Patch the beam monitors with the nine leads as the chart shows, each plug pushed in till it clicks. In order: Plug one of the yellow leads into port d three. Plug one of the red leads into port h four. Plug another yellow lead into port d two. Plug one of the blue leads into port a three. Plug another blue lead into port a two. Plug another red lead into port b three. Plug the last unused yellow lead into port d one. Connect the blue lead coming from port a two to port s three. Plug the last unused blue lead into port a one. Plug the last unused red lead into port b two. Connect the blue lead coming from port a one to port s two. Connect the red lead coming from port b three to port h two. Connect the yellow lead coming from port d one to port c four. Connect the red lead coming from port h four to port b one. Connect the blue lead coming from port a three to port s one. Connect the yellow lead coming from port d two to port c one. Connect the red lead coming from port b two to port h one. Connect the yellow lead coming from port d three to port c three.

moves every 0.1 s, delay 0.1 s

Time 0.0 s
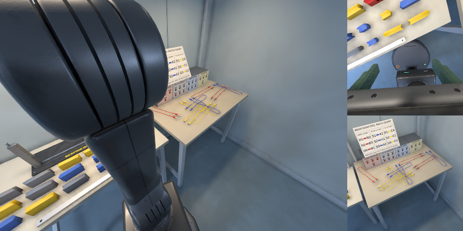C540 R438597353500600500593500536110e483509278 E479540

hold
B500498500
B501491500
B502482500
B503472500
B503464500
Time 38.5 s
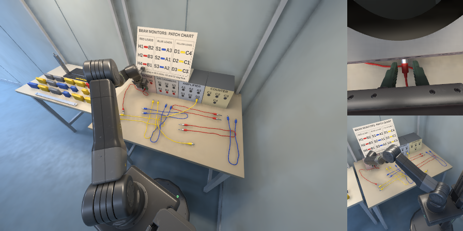C550 R440659458513591538595500468030e432561354 E443550

R497484490
R494476481500497500500
R490472471499493500500
R486479465499485500500
R484490463499478500500
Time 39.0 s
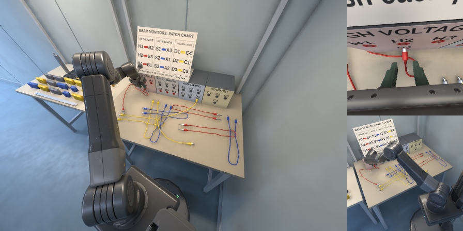C550 R436649448510592539597500475030e432547344 E443550

R485497463499474500500
R485498463499472501500
R485499463499472501500
R485499463499472500500
R485499463498472499500
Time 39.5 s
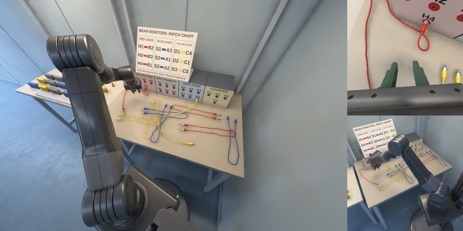C550 R428648428490592538597500525030e434534333 E443550

R485499463498472500500
R485500463498472500500
R485500463499472500500
R485500462499472500500
R486500461499472499500
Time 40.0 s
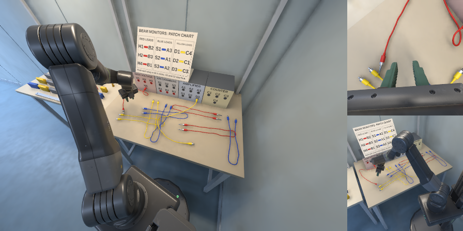C550 R419648409474593526571500571030e435528326 E443550

R486500462499472499500
R487501462499472499500
R487502464499473499500
R487505466499476499500
R488511473499482500500
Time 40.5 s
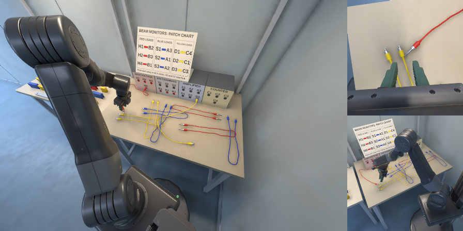C550 R412649389467594509526500596030e434524321 E443550

R489516481500488500500
R492516490500493500500
R494512496
R497505499
R499501498500500500500
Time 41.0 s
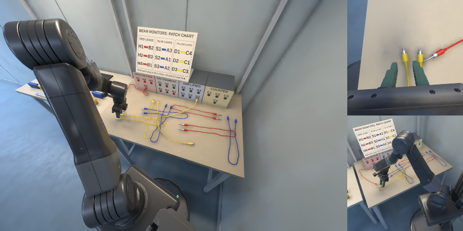C550 R407657382466594503510500599030e431527324 E443550

R501499498
R501499499
R500500499500500500495
R499504499500498501500
R498509499501496503500
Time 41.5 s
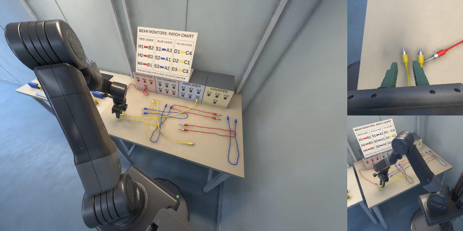C550 R407657382466594503509500600030e431528324 E443550

R497514499501494504500
R495516499500494504500
R495515498500496503500
R495511498
R496508499
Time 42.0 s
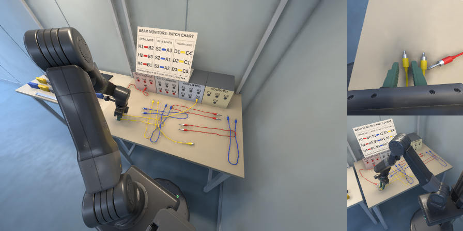C550 R405665382460592500501500600025e430533331 E443550

R497505499500500500474
R499502499
R500500499
hold
hold
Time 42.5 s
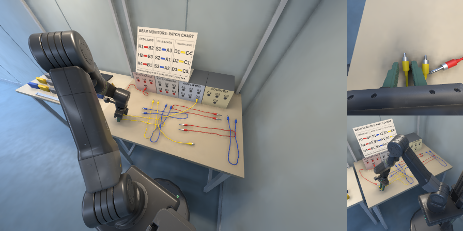C550 R404667382460592500501500600013e429534332 E443550

hold
R501498499
R505492499
R511484500
R523475502500503500500
